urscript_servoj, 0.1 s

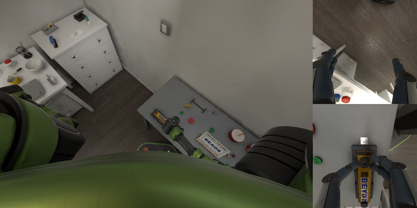R joints -42 -18 92 -41 -69 -91, 314 -100 68, -2 0 -100, -83 55 1, 26, tips 0 -24 145, 12 21 147, -12 18 146. L joints 65 31 64 -38 -110 -74, 250 741 262, 0 0 -100, -100 0 0, 126, tips 0 75 145, 12 -74 147, -12 -74 147. Torso joints 828. Base. Camera 90 7 1029, 39 3 -92, 8 -100 0
servoj([-0.7292, -0.3166, 1.6125, -0.7173, -1.2025, -1.5937]) # right
rq_move(202) # right
set_thumb([0.000, -0.024, 0.145]) # right
set_index([0.012, 0.021, 0.147]) # right
set_middle([-0.012, 0.018, 0.146]) # right
servoj([1.1374, 0.5482, 1.1249, -0.6715, -1.9254, -1.2966]) # left
rq_move(0) # left
set_thumb([0.000, 0.075, 0.145]) # left
set_index([0.012, -0.074, 0.147]) # left
set_middle([-0.012, -0.074, 0.147]) # left
set_torso([0.828])
set_base([0.000, 0.000, 0.0000])

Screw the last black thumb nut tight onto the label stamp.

servoj([-0.6414, -0.4001, 1.6711, -0.5919, -0.7849, -2.1624]) # right
rq_move(218) # right
set_thumb([0.000, -0.019, 0.145]) # right
set_index([0.012, 0.016, 0.147]) # right
set_middle([-0.012, 0.015, 0.147]) # right
servoj([1.1370, 0.5501, 1.1206, -0.6712, -1.9240, -1.2950]) # left
